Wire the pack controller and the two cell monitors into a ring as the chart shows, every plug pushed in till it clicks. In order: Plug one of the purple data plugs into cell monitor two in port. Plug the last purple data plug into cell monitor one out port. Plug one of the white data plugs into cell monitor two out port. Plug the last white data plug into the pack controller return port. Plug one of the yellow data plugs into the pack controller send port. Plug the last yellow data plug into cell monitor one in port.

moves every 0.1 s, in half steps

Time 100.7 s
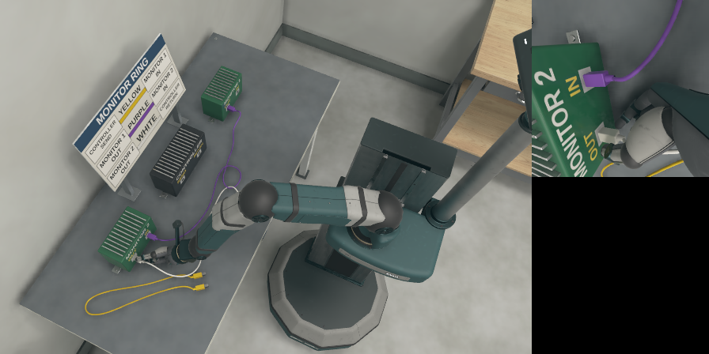C563 R415853351402507479503598518016t516525624i515569626m507544570e507744356

Ri500499500m500500502
Rm500500502
R502498502m500500502
R515496508502500496500m500500502
R530490515503500492500m500500502
R540474514515490488500
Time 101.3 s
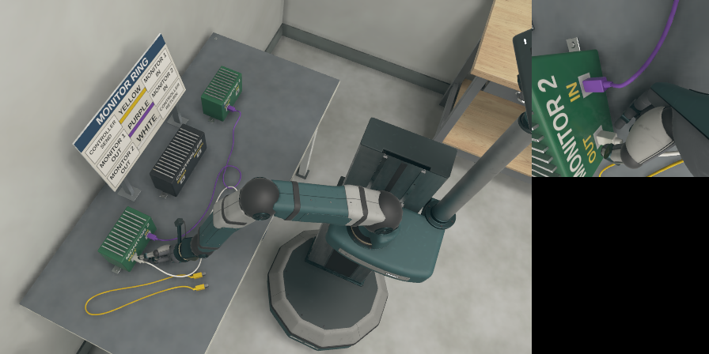C563 R418852352403510480506598519016t516525624i515568626m507544573e508741357

R543458512529476485500
R543454510541464486500
R543456510545456491500
R541462510548452497500
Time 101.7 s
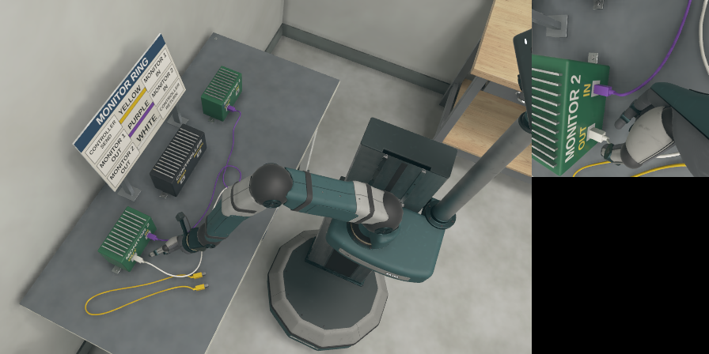C563 R427845354410524464508590542016t516525624i515568626m507544574e515727359

R537468508546454499500
R531474507538462500500
R523480504528470501500
R512490501516484500500
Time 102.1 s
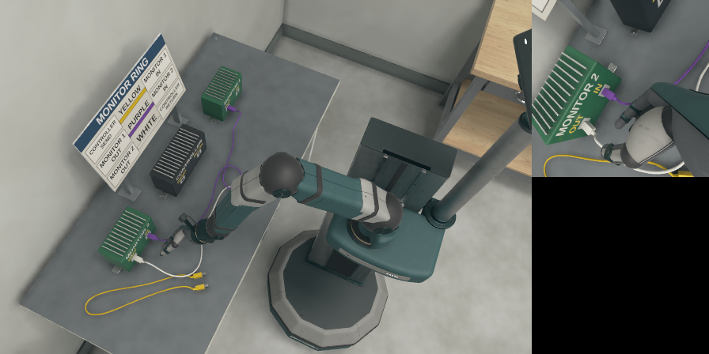C563 R436838355425540447488571569016t516525624i515568626m507544574e520720361

hold
hold
hold
hold
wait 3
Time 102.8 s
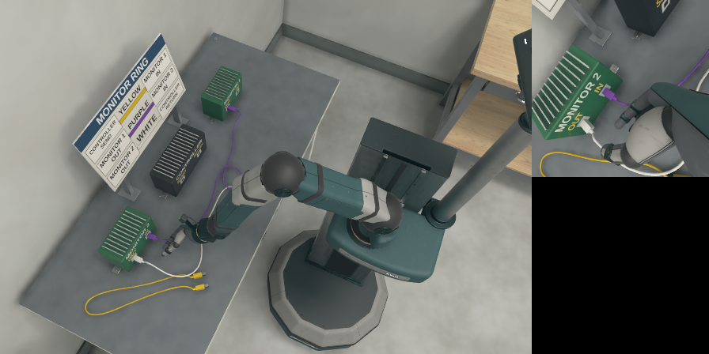C563 R437838355426541446487570571016t516525624i515568626m507544574e520719361

R506498481509488505500
R514496460517476508500
R520496442523466512500
R523496429530458515500
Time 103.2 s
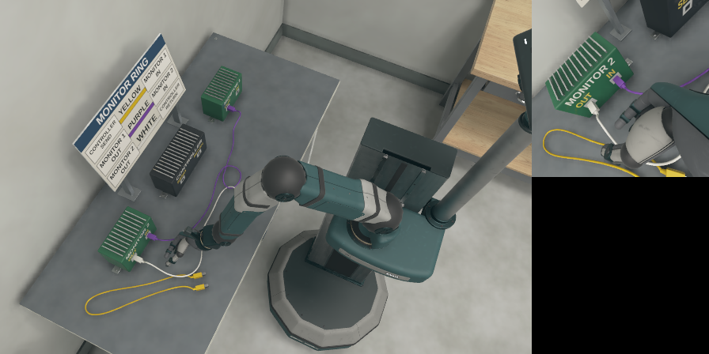C563 R440838345435544438468558575016t516525624i515568626m507544574e520719358

R526498419534452519500
R529496413536450520500
R531496410537450522500
R531496410535452525500
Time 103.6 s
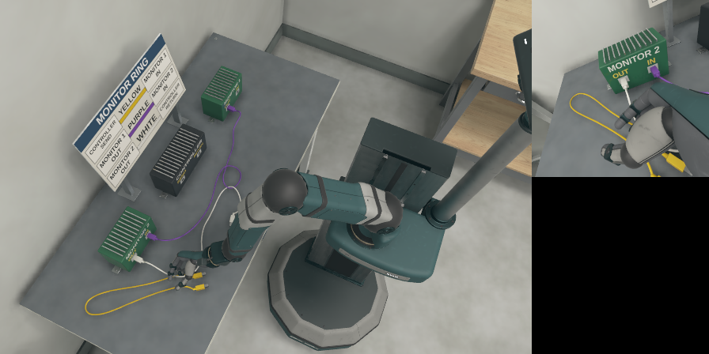C563 R447837327453554431433529568016t516525624i515568626m507544574e521719351

R529498413535454525500
R528498417533458523500
R525498431526466519500
R519498448520474514500
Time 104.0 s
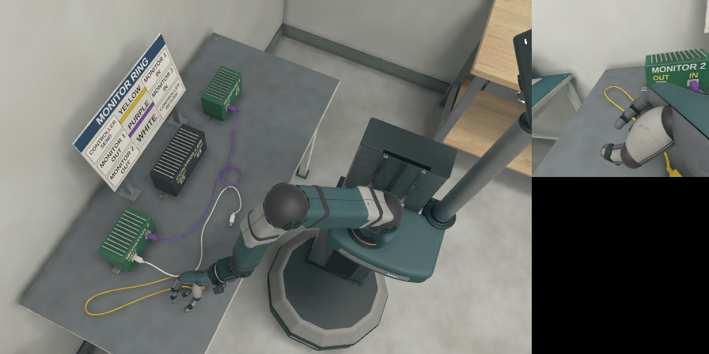C563 R453837312463563432413503550016t516525624i515568626m507544574e521721343

R511498469511486509500
hold
hold
R500500498
R500500498
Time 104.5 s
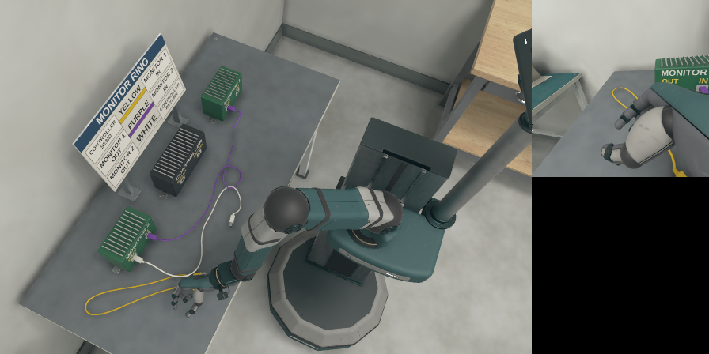C563 R454837309464564432411499546016t516525624i515568626m507544574e522721341

B495500500
B486500500
B476500499
B467500499
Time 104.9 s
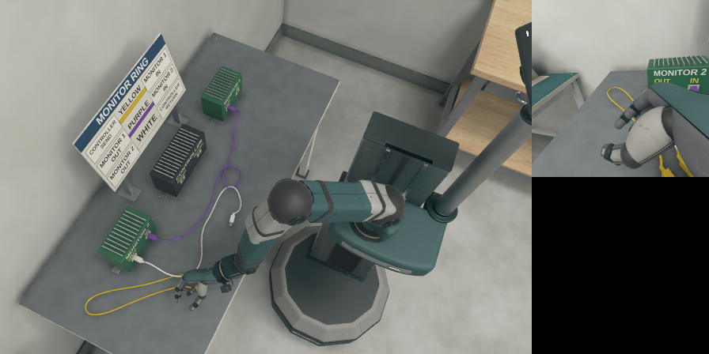C563 R457837316464564432411499546016t516525624i515568626m507544574e524721346

B459500499
B451500498
B444500498
B439500498
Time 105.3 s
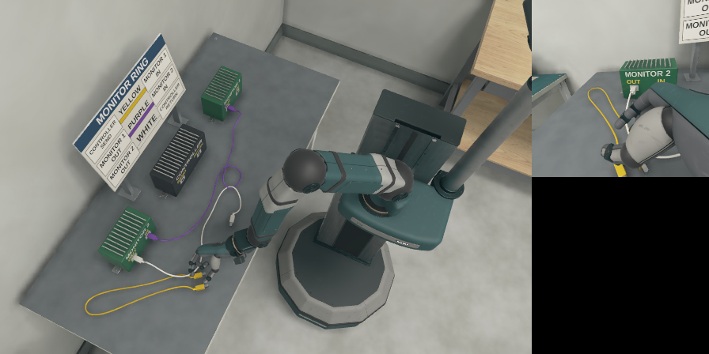C563 R465837337464564432412499547016t516525624i515568626m507544574e532721365

B436500498
B433500498
B431500498
B432500497
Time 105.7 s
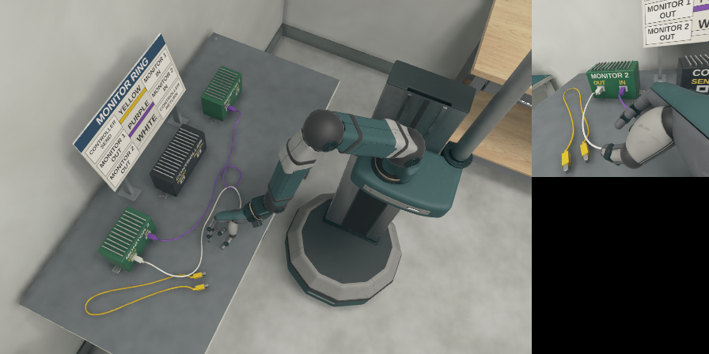C563 R476837361464564432412499547016t516525624i515568626m507544574e544721392

B434500497
B438500498
B443500498
B449500498
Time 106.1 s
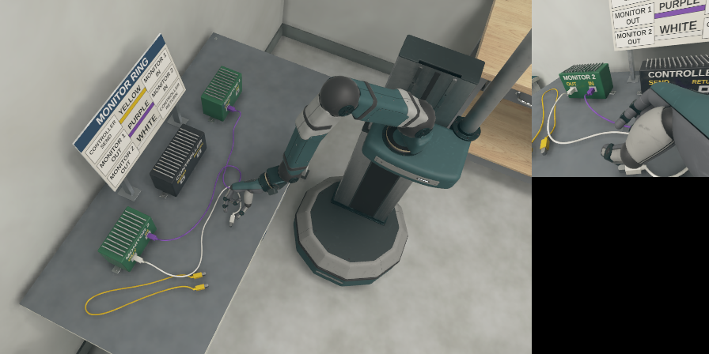C563 R488837390463564433412499548016t516525624i515568626m507544574e555721418

B456500499
B465500499
B474500499
B483500500
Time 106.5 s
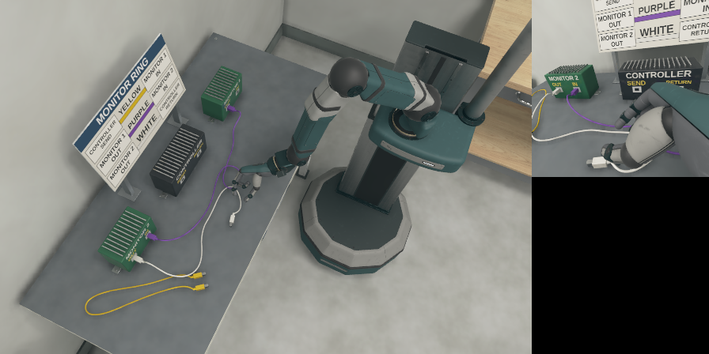C563 R493837403463564433412499548016t516525624i515568626m507544574e562721433

hold
hold
hold
hold
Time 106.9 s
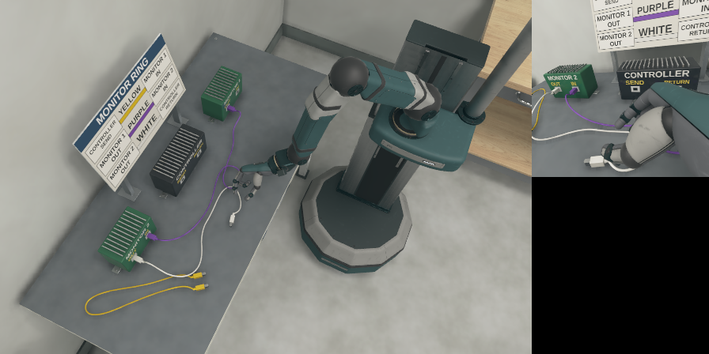C563 R494837404463564433412499548016t516525624i515568626m507544574e563721434

hold
hold
hold
R493518491500498500500
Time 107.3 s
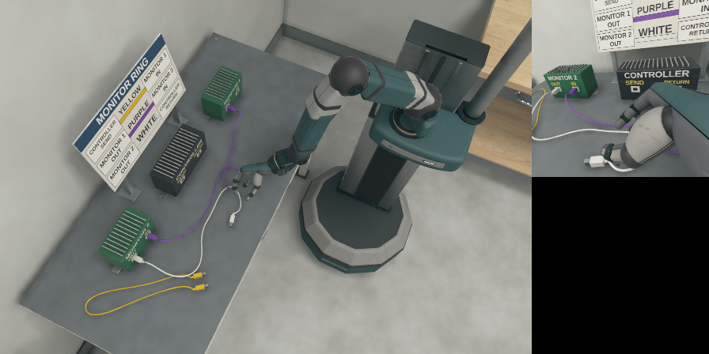C563 R494837404463564433412499548016t516525624i515568626m507544574e563721434

R486536482
R478550472500496500500
R476556469500496500500
R478558470500496500500
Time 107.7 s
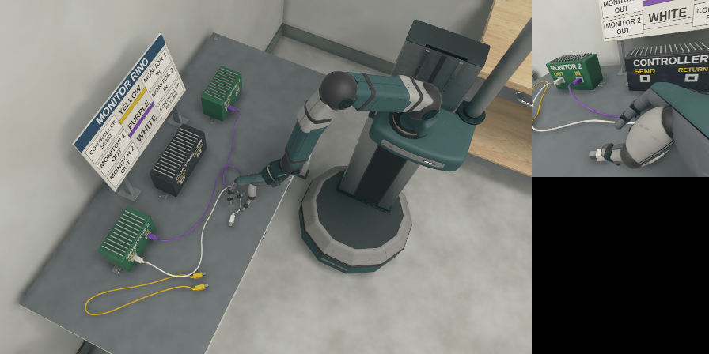C563 R489849397465564432411500545016t516525624i515568626m507544574e557731430

R480556472500496500500
R485546480
R491538489
R495532495500500500500
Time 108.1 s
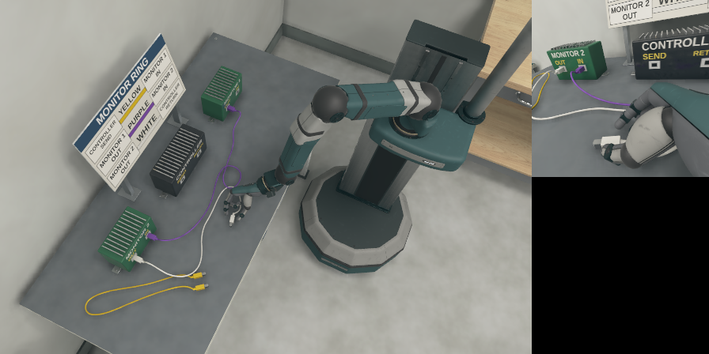C563 R486858393466564431410500544016t516525624i515568626m507544574e554742427

R500528496
R500516498500500500500
hold
Rt499500500
hold
Rt499505500i500495500
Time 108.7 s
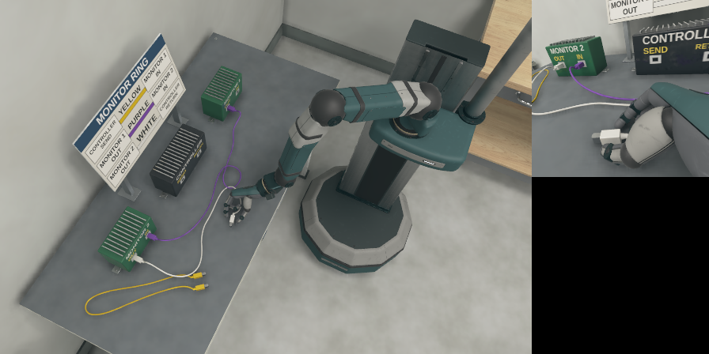C563 R486861393467564431410500543016t516525624i515568625m507544574e553745427

hold
Ri500494500
Rt499505500i500493500
Rt499505500i500493500
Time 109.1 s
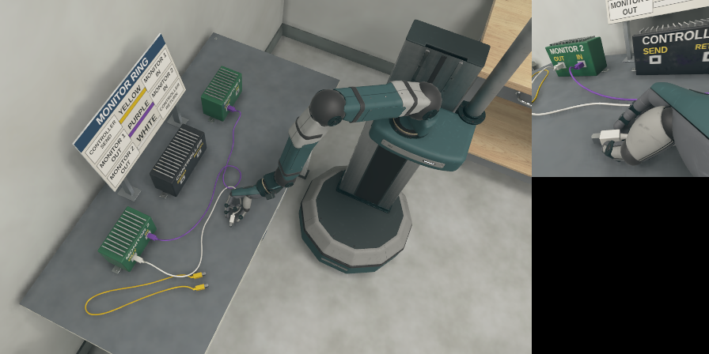C563 R486861393466564431410500543009t516530625i516565626m507544574e553745427

Ri500492499
Rt500505500i501491499
Rt499506499i501491499
Rt499506498i501492498
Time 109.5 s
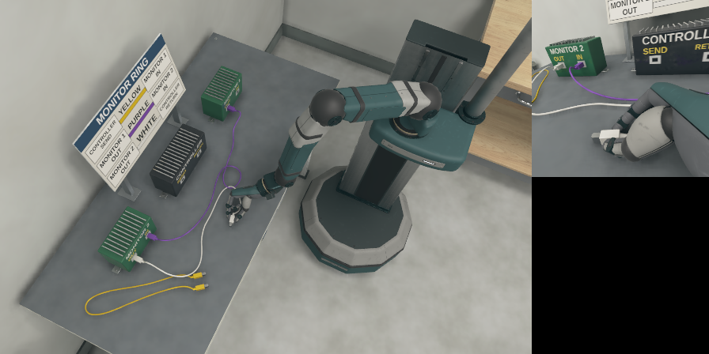C563 R486861393466564431410500543004t516533625i516559627m507544574e553745427

Rt500512496i502487495m500500497
Rt501517494i503483493
Rm500500497
Rt501518494i503483494m500500497
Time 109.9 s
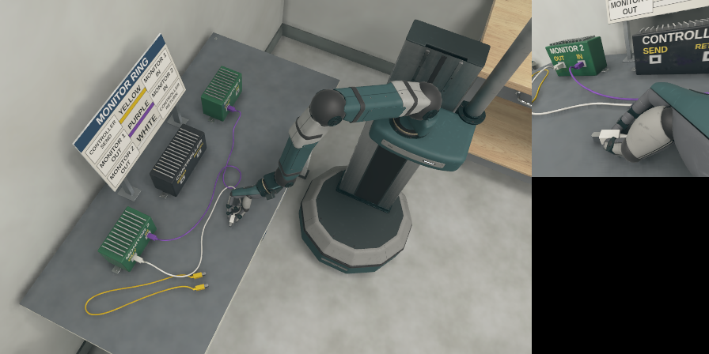C563 R486861393467564431410500543002t516534624i516557626m507544571e553745427

Rm500500497
Rm500500497
R500498500
R500480500t500517494m500500497
R498460500t500515495i502486494m500500497
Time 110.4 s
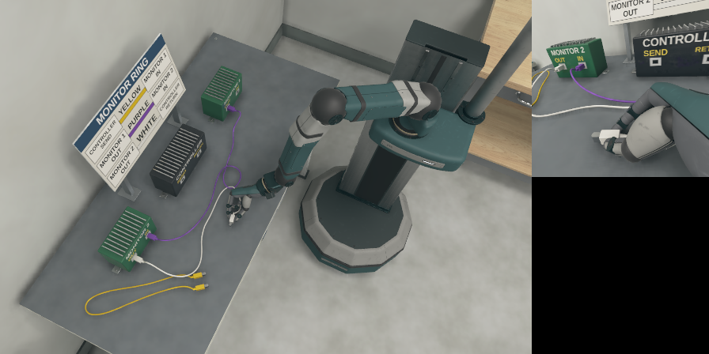C563 R486858393467564431410500543002t516534624i516557626m507544567e553744427

R499448506498504498500t500510497i501490497m500500497
R498442514491508495500t500508498i501492498m500500497
R494440533476522489500t500509498m500501498
R490444552464534482500i501491497
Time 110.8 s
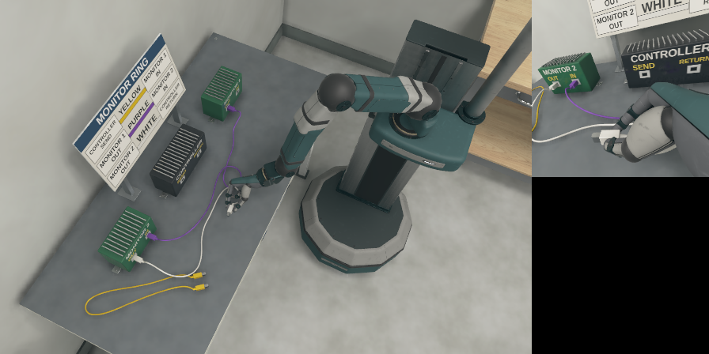C563 R485846398462557427416511553003t516533625i516558627m507545564e557733430

R490452562455540481500
R490462564453544482500t501511497i502489496
R490478564454544484500t501512496i502488496
R490494564454544484500t501514495i502487495
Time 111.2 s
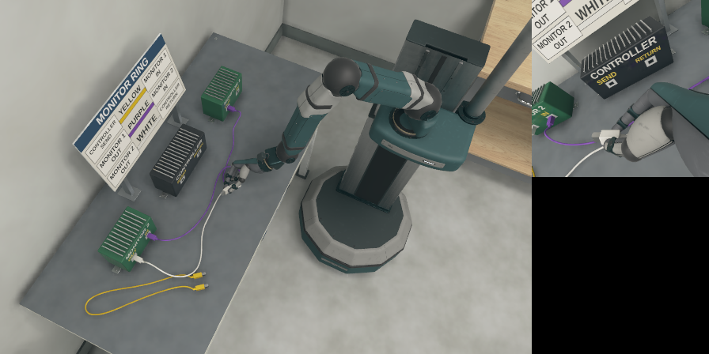C563 R482838411444537426440543567003t516533625i516558626m507545563e559726437

R488500564452544486500t501516495i502485495m500500499
R488504564452544486500t502517495i503484494
R490506564452544486500t502517494i503483493
R490506562452544488500
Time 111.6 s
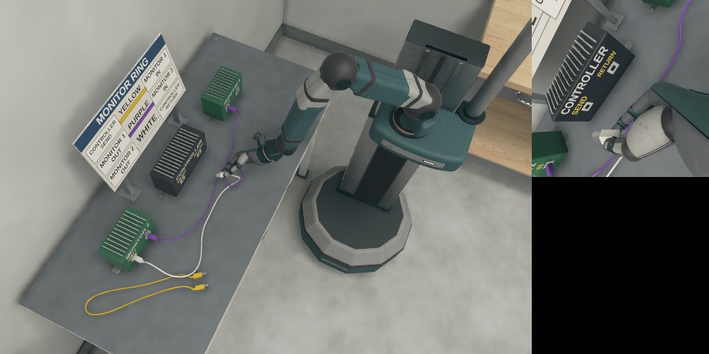C563 R479838423426521436465569563002t516534625i516557626m507545563e558726442

R490512562454544488500
R490520562454544488500
R489528558454544490500
R489534554457542491500
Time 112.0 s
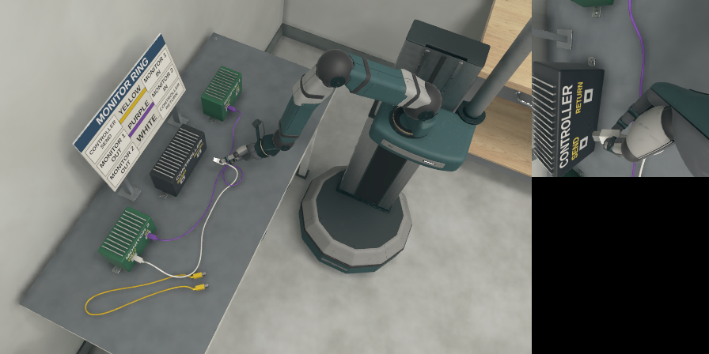C563 R476843438408508462492592538002t516534624i516557626m507545563e555729446

R490532546465534494500
R492524535475526495500
R497512521486514498500t500514495i502486495
Rt500510497i502491497
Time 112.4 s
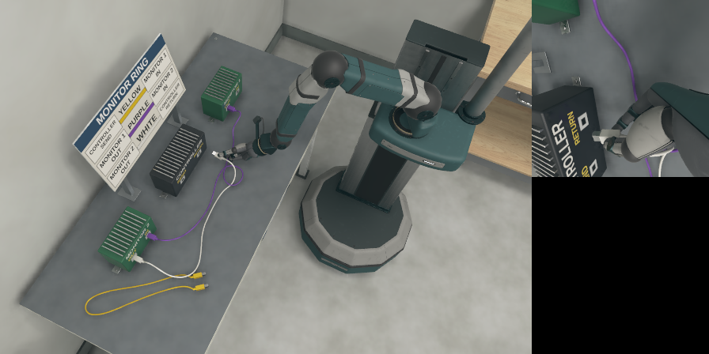C563 R475847445403505476500597524003t516534624i516557626m507545563e553733449

R500500502t499509498i501492498
R500500502500500500500t500509498m500500501
Rt503508498
Rt506508498
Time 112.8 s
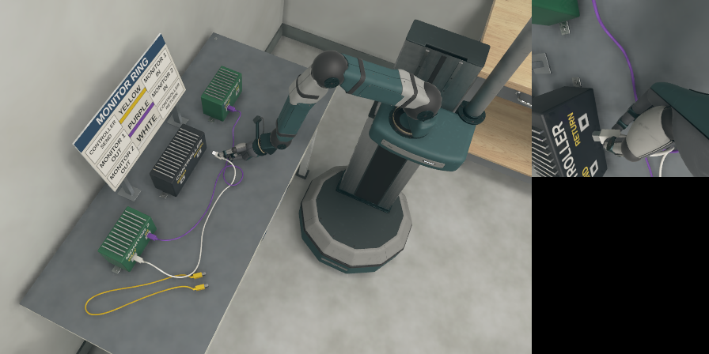C563 R475847445403505476500597524003t517533625i516558626m507545563e553733449

Rt507508498
hold
Rt500507498
Rt495507498
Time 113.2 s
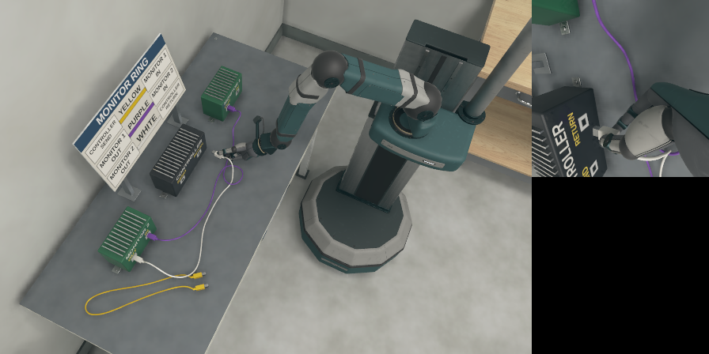C563 R475847445403505476500597524002t523534625i516557626m507545563e553733449

hold
hold
hold
hold
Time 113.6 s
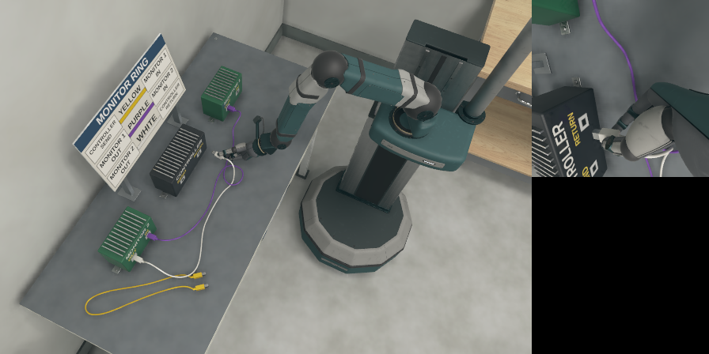C563 R475847445403505476500597524003t519533625i516558626m507545563e553733449

hold
hold
hold
R500500502
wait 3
Rt502507498
Rt503507498
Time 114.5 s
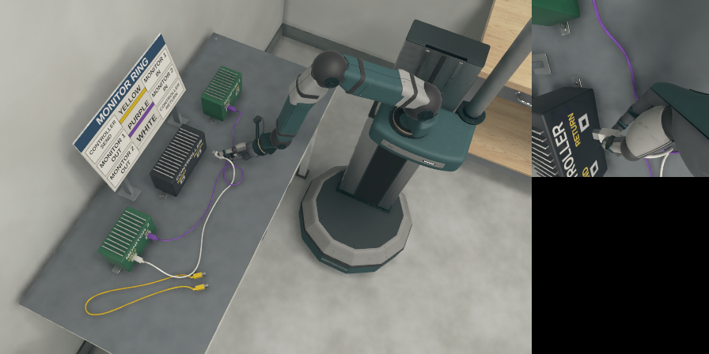C563 R475847445403505476500597524003t519533625i516558626m507545563e553733449

Rt504507498
hold
Rt500507499
Rt497506499
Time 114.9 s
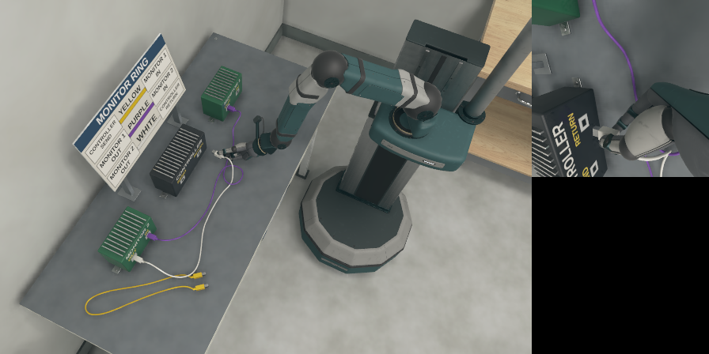C563 R475847445403505476500597524003t523533625i516557626m507545563e553733449

hold
hold
hold
hold
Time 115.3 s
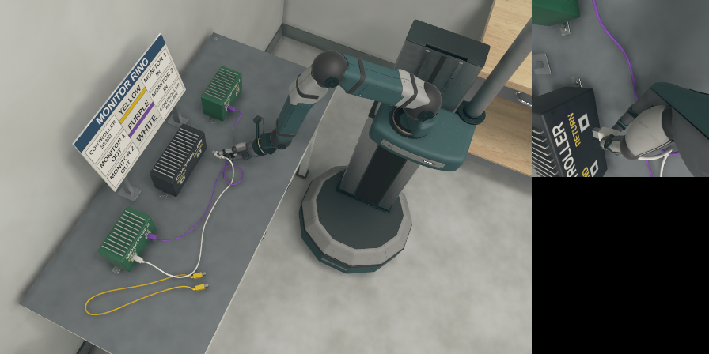C563 R475847445403505476500597524003t521533625i516557626m507545563e553733449

R486514500498502496500
R472528501497504494500
R466530502497504494500
R466522504498504496500
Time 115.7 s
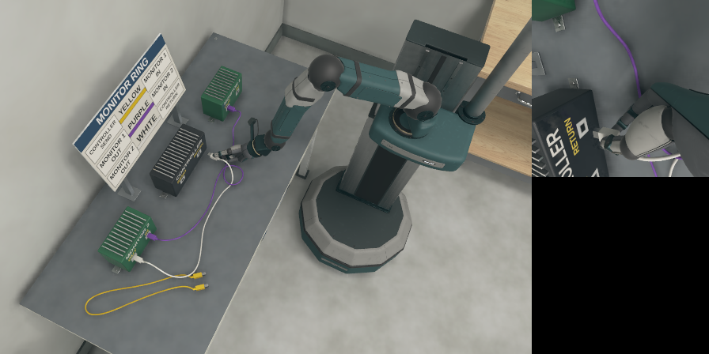C563 R469852446403508478503598522003t521533625i516557626m507545563e551737449

R468512506
R473504507500502498500
hold
R496498502
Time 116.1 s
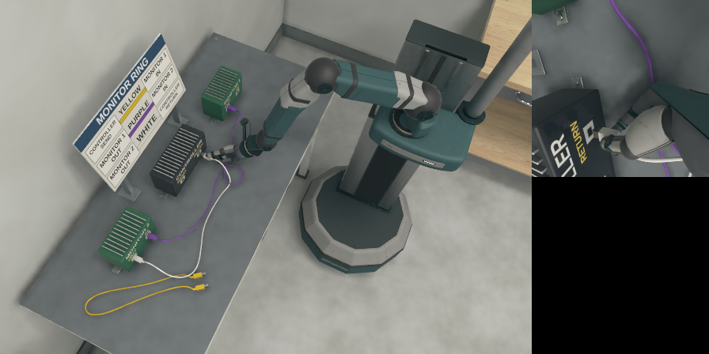C563 R464854447403509479505598521003t521533625i516557626m507545563e550740450

hold
hold
R496500502
R492500503
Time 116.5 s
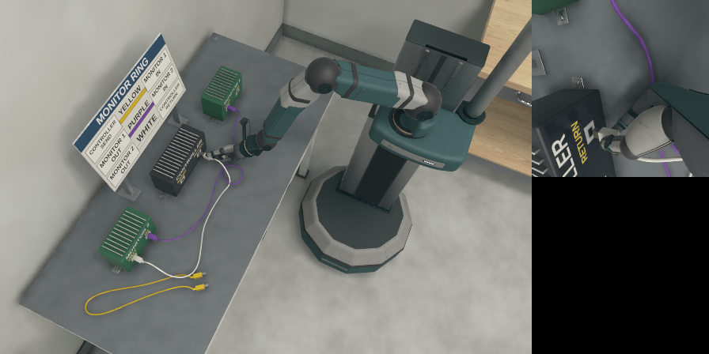C563 R464853447403509479505598521003t521533625i516557626m507545563e550740450

R494500503
R494500503
hold
R496500500
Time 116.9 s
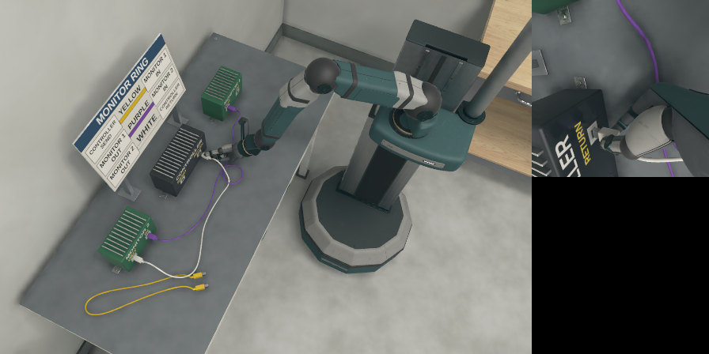C563 R462853448403509479505598521003t521533625i516557626m507545563e549741450

R496500500
R496498500
R496498502500502500500
R497498504
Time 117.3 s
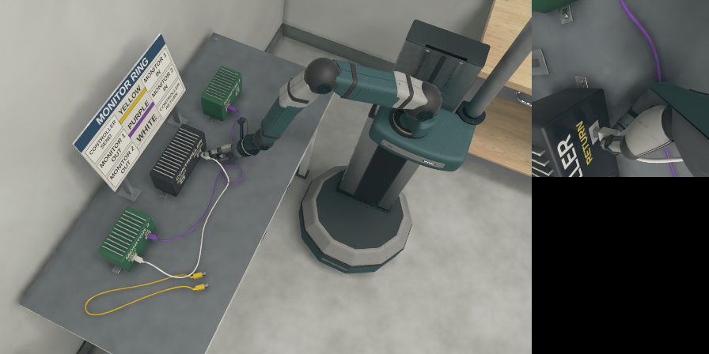C563 R462853448403509480505598521003t521533625i516557626m507545563e549741450

R497500504
R494498503
hold
hold
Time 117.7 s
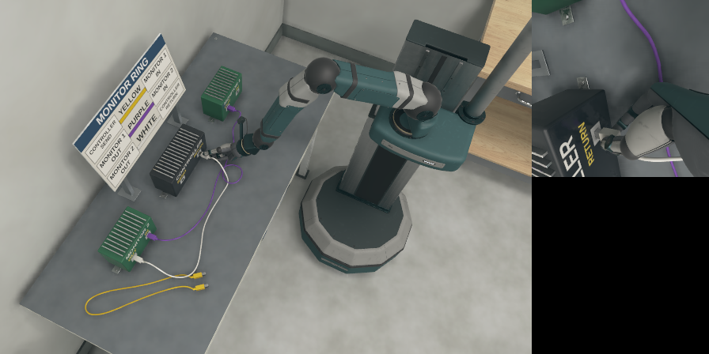C563 R461853448402509480505598521003t520533625i516557626m507545563e549741451

hold
Rt495509497m499499510
R496500502t497517495i503485495m499499508
Rt498525491i504477490m500499503
Rt501530487i506470485m500500497
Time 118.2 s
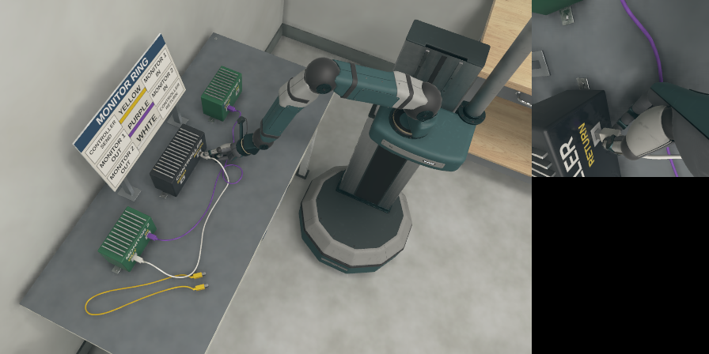C563 R461853448402509480505598521001t518535625i517558626m506544571e549741451

R494498503t501531485i506466482
R490496503t501532485i506465481m500500497
R489496505t502532485m500500497
R487496506i507466482m500500497
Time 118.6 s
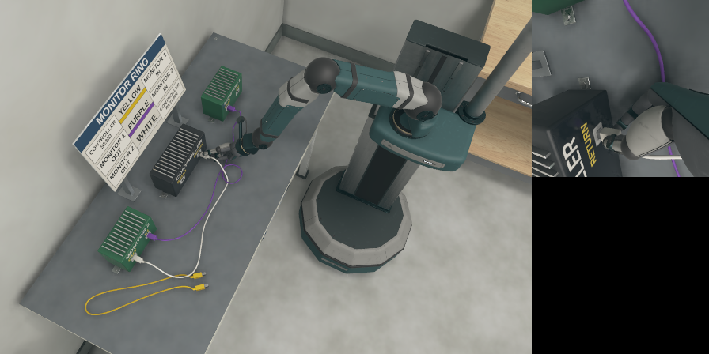C563 R461853449402509480505598521000t519536625i516558626m506544567e549741451

R487494506m500500497
R485492506498502502500
R483492506
R479492507m500501499
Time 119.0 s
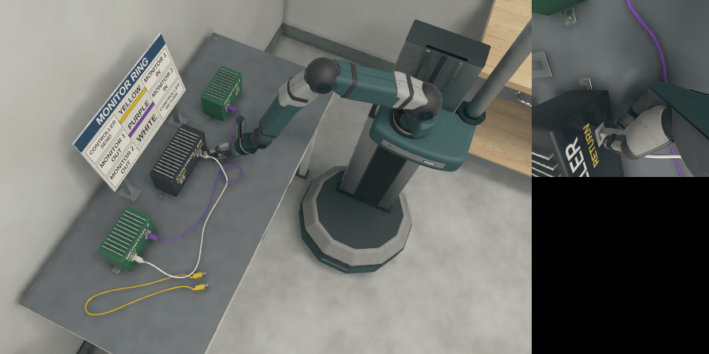C563 R460853449402510481506598521000t518536625i516558626m506544564e549741451

R477492507
R477492509500500502500t501532485
R479492511
R477492511500502502500
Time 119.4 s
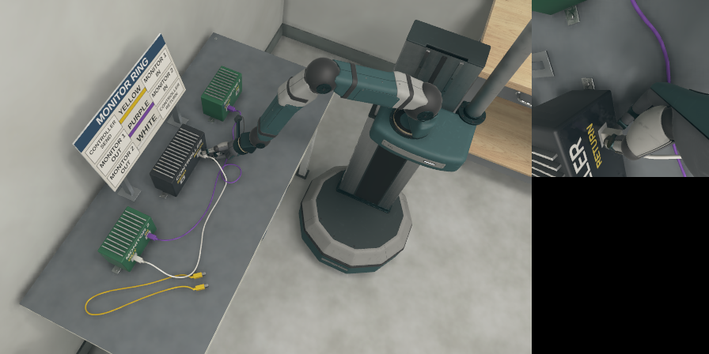C563 R459853450402510481506598521000t517536624i516558626m506545563e549742451

hold
hold
hold
R487496506500500504500t502526488i506471486
R494498503t501522491i505475489
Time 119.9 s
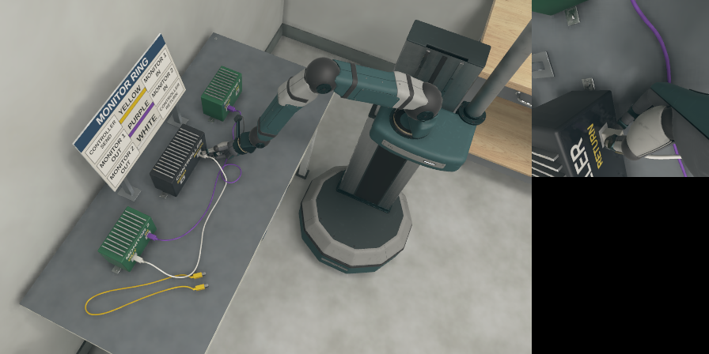C563 R459853450402510481506598521000t516536624i516558626m506545563e549742451

R500500500t501519493i504477491
R504500498500498502500t501517494i504480492
R506500497t500516495i503481493
Rt498515495i501482493
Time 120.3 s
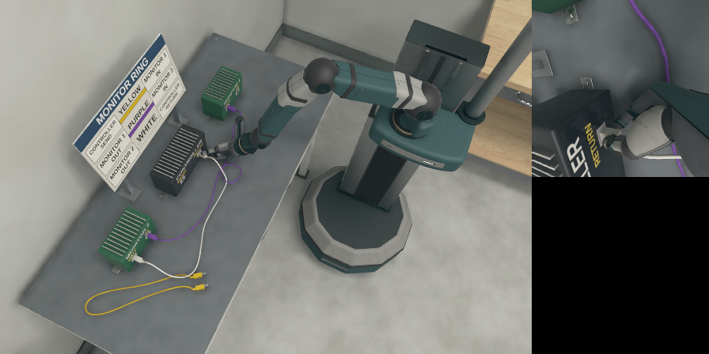C563 R459853449402509481505598521001t519535625i518559627m506545563e549742451

R504500501500500500500t497514495i501483494
Ri503484494
Rt498513496i503485495
hold
Rt498510497i501489496
Rt499503499i500496499
Rt500499500i500501500
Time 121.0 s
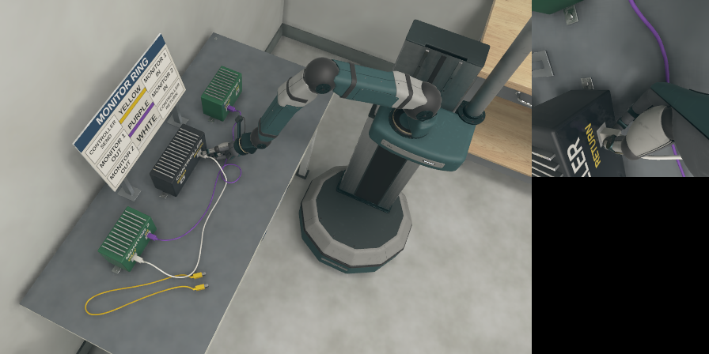C563 R459853449402509481505598521002t518535625i516559626m506545563e549742451

Rt500497500i500503500
Rt500495500i500505500
Rt498489499i499511498m500498503
Rt498492500i499508499m500497505
